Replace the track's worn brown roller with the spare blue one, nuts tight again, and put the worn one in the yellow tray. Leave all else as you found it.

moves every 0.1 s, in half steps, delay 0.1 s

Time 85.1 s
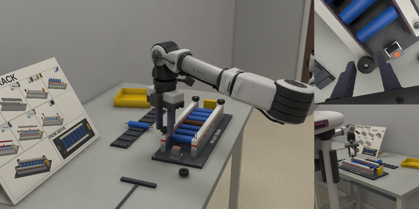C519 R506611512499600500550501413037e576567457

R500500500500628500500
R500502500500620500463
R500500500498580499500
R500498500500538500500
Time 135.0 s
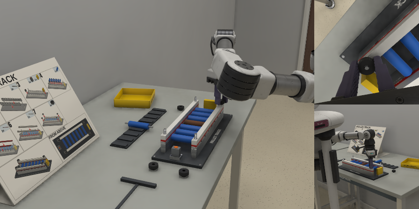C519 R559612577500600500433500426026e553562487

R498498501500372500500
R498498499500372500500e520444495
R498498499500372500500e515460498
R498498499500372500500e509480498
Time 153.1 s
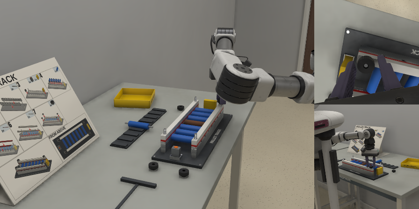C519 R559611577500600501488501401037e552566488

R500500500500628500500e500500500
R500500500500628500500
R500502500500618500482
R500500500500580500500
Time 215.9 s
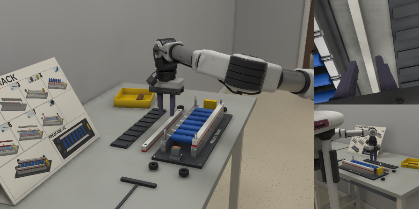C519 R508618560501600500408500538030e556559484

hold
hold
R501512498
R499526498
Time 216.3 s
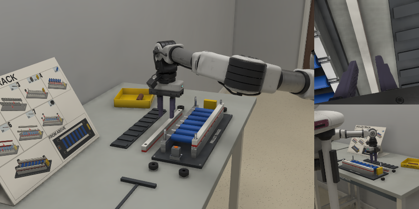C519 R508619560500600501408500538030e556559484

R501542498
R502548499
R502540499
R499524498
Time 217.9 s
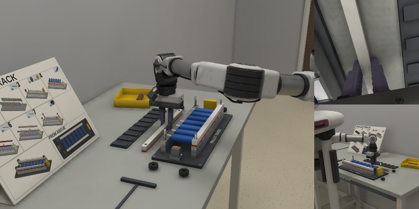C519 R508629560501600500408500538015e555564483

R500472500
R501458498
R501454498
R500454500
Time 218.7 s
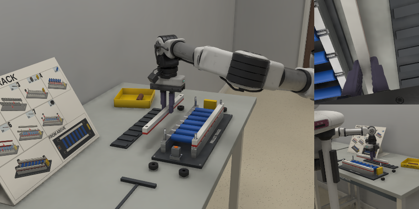C519 R510609559500600501408500538015e558554482

R561454478
R561492476
R550518479
R529526487
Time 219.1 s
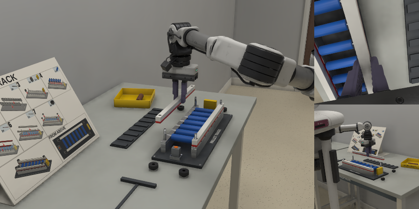C519 R521605555500600501408500538015e564551475

R512518495
R502508499
hold
hold
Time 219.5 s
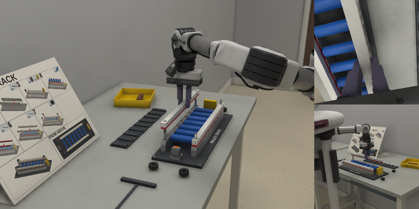C519 R523607554501600501408500538015e565552474

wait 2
R500502500
R500504500
R500508500
R500508500
R500510500
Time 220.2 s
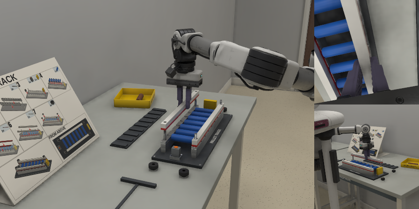C519 R523609554501600501408500538015e564553474

hold
R501504498
hold
hold
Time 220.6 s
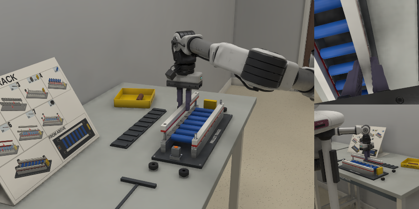C519 R523610554500600501408500538015e564553474

hold
R500502500
R500506500
R500510500
R500512500
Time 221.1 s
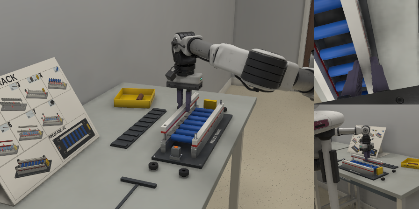C519 R523611554501600501408500538015e564554473

R500510500
R499506502
R499502502
hold
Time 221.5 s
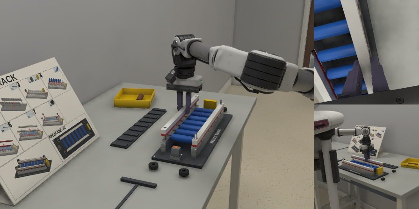C519 R523613554501600501408500538015e564555474

R499500498
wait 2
R501500498
R502500499
hold
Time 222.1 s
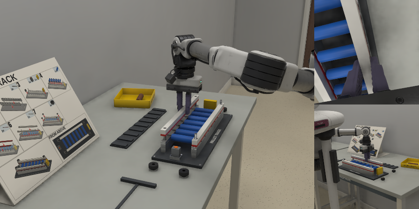C519 R523613554501600501408500538015e564555473

R502500501
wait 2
R501500502
hold
R500504500
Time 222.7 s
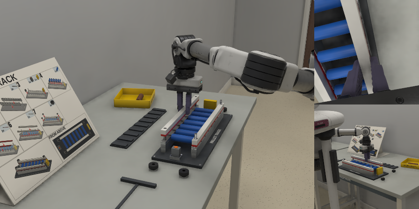C519 R523613554500600501408500538015e564555473

R499508498
R501512498
R502512501
R502512501
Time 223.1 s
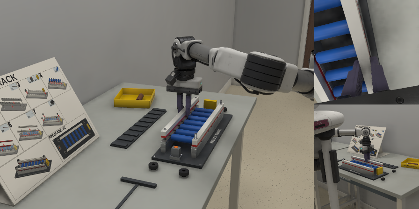C519 R523615554500600501408500538015e564555473

R500510500
R500510500
R500510500
hold
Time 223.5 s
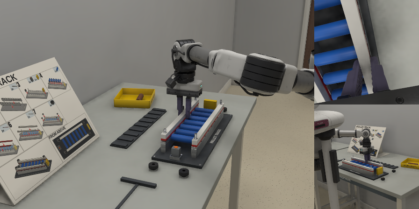C519 R523617554501600501408500538015e563556473

hold
R500500500500500500515
hold
hold
hold
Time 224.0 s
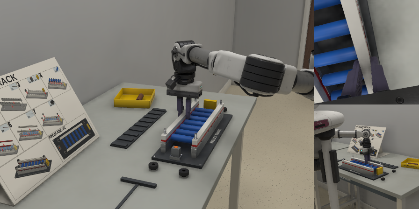C519 R523618554501600501408500538027e563557473

hold
R500494500
R500486500
R500474500
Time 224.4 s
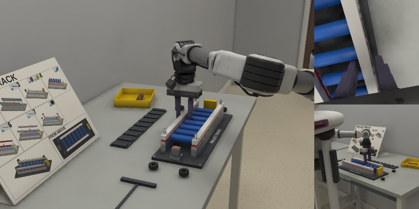C519 R523617554500600501408500538030e564556473

R499468502
R501464504500502500500
R506464508500508500514e500490508
R522460525500514500500e496488513
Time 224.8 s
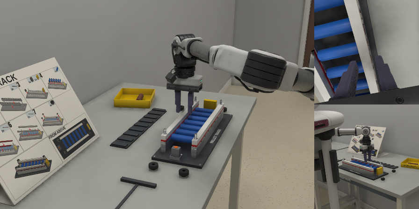C519 R523610555500600501408500539030e564553474

R543460546500522500500e489484524
R565466571500526500500e481480538
R582482590500526500500
R587494600498526499500
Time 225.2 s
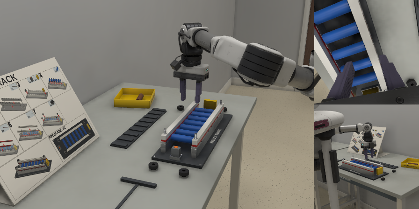C519 R533603565500600501415500553044e561550481

R590496607500526500500
R590498605500526500500e453510590
R593502602501526498500e451524596
R583516589501524498500e460524588
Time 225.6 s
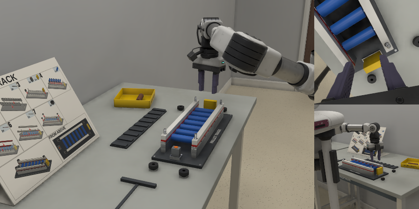C519 R551603586500600500426500567044e552550499

R569532572502522501500
R549554547502518501500
R530574527501516498500
R513572514501512498500
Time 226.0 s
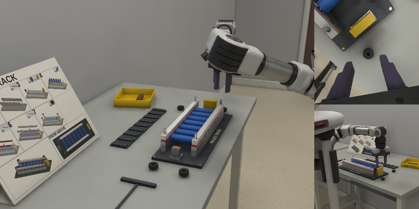C519 R564610599500600500436500577044e547553511

R508556509
R505530504502504501500
R502512501
hold
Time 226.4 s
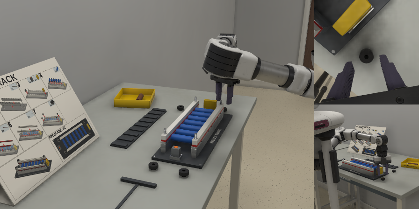C519 R565620601501600500440500580044e546557513

hold
R500500500
R500502500
R500512500
R500522500
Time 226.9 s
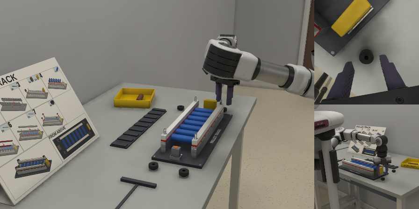C519 R565621601500600501440500580044e546557513

R502532501
R502534501
R501528498e495518503
R500516500e496514499
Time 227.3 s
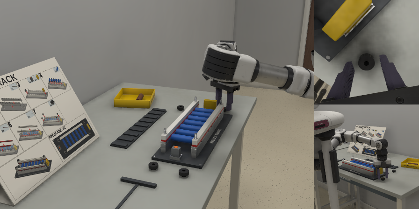C519 R566627601501600500441500580044e545560513

hold
R500502500
R500500500500500500460
R500500500500500500460
R500500500500500500460
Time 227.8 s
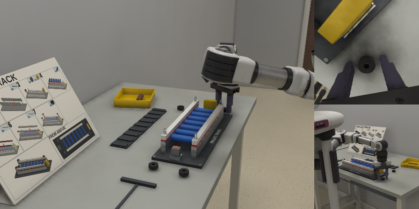C519 R565628601501600501441500580044e545561513

R500500500500500500460
R500500500500500500472
hold
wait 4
R501492498
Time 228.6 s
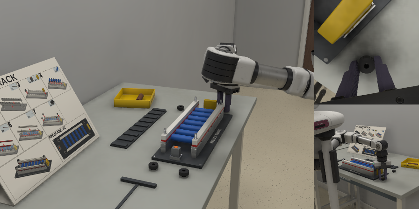C519 R565628601501600501441500580026e545561513

R501484498
R500476500
R500472500
R501466498498498499500
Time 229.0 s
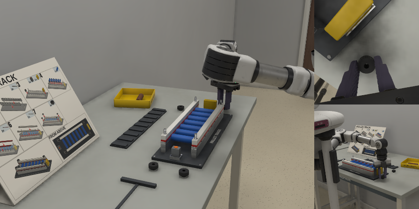C519 R566624601500600501441500580026e545559513

R499458496
R497434495500496500500
R495414488500492500500
R489412472500486500500e519464470
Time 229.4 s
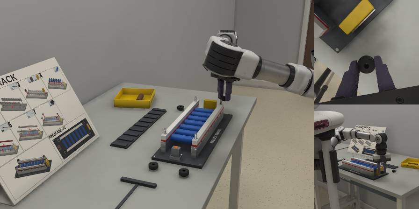C519 R565612599501600500438500578026e548553511

R483430451500478500500e521476448
R476462424500470500500
R473490407500466500500
R476512416498470499500
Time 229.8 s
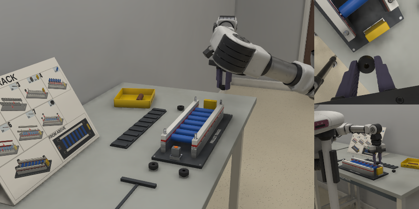C519 R561602586500600501424500565026e553549496

R484522441498478499500
R490522470498488499500
R495516488500494500500
R499508498
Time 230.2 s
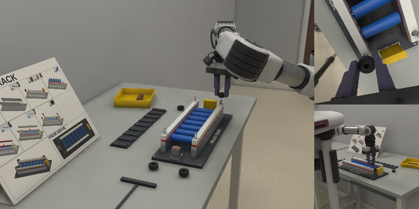C519 R558606578501600500418500557026e557551487

hold
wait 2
R501502498
R501504498
R501508498
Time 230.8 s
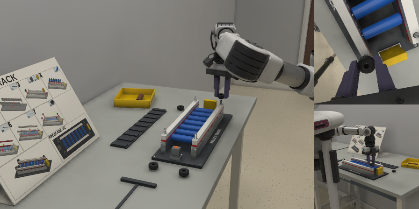C519 R559607577500600500417500556026e557551487

R500510500
R500514500
R501514498
R501514498
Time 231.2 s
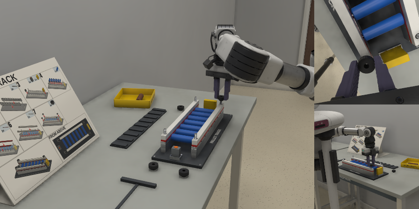C519 R558609577500600500417500557026e556552487

R501512498
R501510498
hold
R501500498
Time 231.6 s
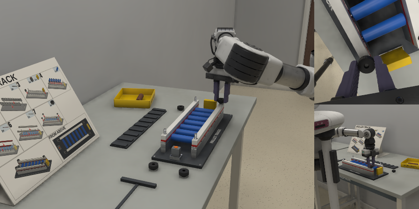C519 R558611577500600501418500557026e556552487

hold
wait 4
R501500498498548499500
R501500498498598499500
R501500498500626500500
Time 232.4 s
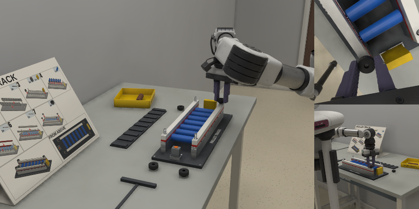C519 R558611577500600500439500579026e555556487

R501500498500628500500e482554505
R501500498500626500500
R501500498500626500500
R501500498500628500500e498510501
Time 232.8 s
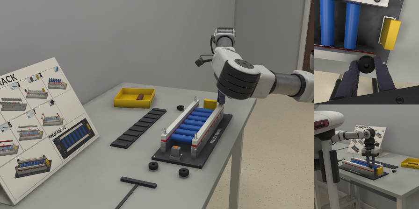C519 R559611577500600500523500597026e552565488

R500500500500628500500
R500500500500628500500e502494501
R500500500500628500500e499502502
R502500501500626500500e501498498
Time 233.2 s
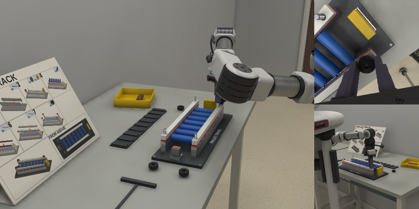C519 R559611577500600500590500543026e552565488

R502500501500626500500e499500502
R502500501500628500500e498506499
R502500501500628500500e502492501
R502500501500628500500
